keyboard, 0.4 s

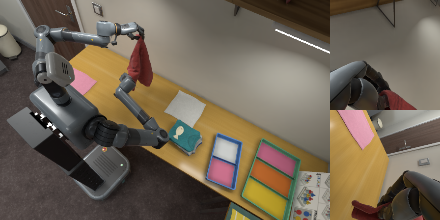R -122 1034 797, 39 82 41, -72 0 69, 0, tips 15 39 124, 24 51 125, 6 50 125, -13 48 121. L -61 770 936, 55 80 24, -74 60 -31, 0, tips 16 -44 121, 25 -59 124, 6 -59 124, -13 -54 121. Base. Camera 2115, 10 86 50, 99 -11 0

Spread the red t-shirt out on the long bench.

R> d22 r36 s38 k11 q2 j10 L> d54 f6 w5 k1 e9 j4
